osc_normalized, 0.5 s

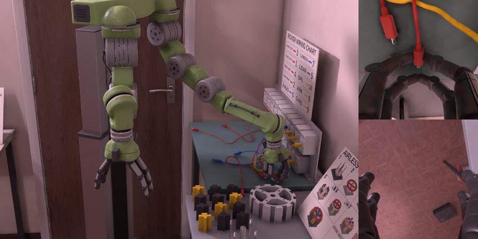R 297 -618 265, 0 0 -100, 100 7 0, 126, tips 18 -74 147, 18 74 147, -18 74 147, -18 -74 147. L 645 46 23, 15 12 -98, 77 61 19, 7, tips 19 12 145, 18 -12 146, -18 -4 143, -18 5 143. Base. Camera 847 -1629 918, -33 87 -37, 93 36 1

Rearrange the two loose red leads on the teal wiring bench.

[0.000, 0.000, 0.000, 0.000, 0.000, 0.000, -1.00, 0.000, 0.000, 0.000, 0.000, 0.000, 0.000, 0.000, 0.000, 0.000, 0.000, 0.000, 0.000, 0.016, 0.006, -0.017, 0.009, -0.016, 0.021, 1.00, 0.000, 0.000, 0.000, 0.000, 0.000, 0.000, 0.000, 0.000, 0.000, 0.000, 0.000, 0.000, 0.000, 0.000, 0.000]
